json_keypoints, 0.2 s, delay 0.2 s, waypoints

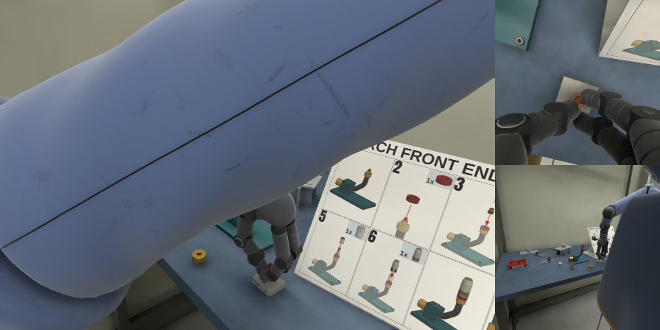R 514 -88 48, 5 -4 -100, 36 -93 6, 0, tips 0 -9 176, 15 12 178, -15 6 175. Camera 177 -515 495, 51 76 -41, 83 -55 2
{"arm": {"points": [507.5, -82.3, 167.9, 510.3, -78.3, 47.6, 517.6, -96.9, 48.8], "thumb": [0.0, -8.6, 175.6], "index": [15.2, 12.2, 178.1], "middle": [-15.2, 6.0, 175.5]}}

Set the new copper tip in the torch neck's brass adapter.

{"arm": {"points": [507.4, -82.3, 212.1, 510.2, -78.3, 91.7, 517.4, -96.9, 92.9], "thumb": [0.0, -2.0, 172.4], "index": [15.2, 5.1, 175.1], "middle": [-15.2, 4.9, 174.8]}}
